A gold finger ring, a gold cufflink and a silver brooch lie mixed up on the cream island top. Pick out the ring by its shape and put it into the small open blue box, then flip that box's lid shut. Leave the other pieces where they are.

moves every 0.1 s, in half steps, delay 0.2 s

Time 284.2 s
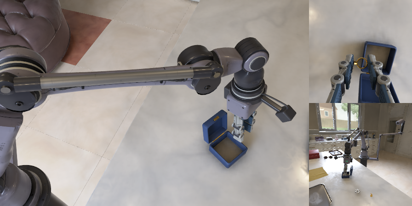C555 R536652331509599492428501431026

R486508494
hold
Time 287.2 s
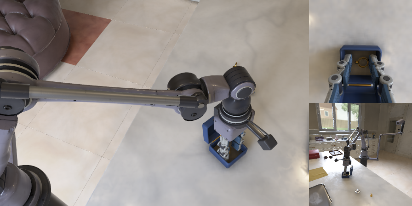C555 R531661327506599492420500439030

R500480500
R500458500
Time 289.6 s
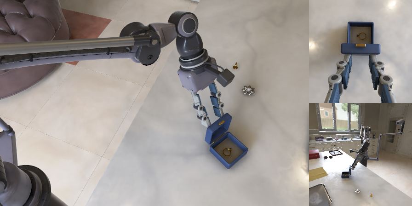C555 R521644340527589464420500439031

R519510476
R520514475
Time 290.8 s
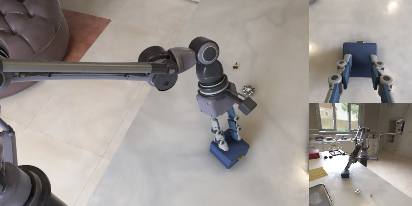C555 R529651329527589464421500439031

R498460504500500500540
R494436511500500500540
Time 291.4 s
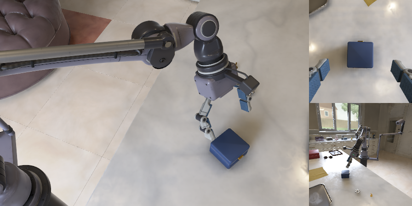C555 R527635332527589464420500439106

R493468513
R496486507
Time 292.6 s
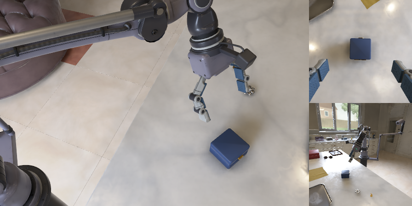C555 R525625335527589464420500439106

done
